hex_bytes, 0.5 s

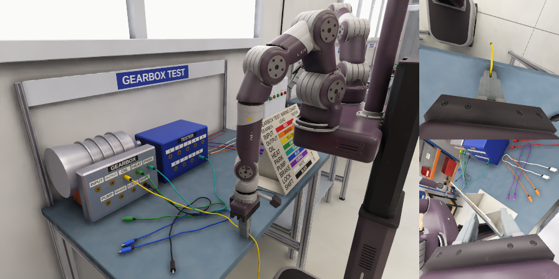R 424 218 1340, -54 68 -50, -14 51 85, 50. L 106 556 644, 3 100 -2, -59 0 -81, 3. Base. Camera 1431, 0 36 93, 100 0 0

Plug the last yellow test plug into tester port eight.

8047F880580080080078B7967806AB7FF8078C8FFF800800800
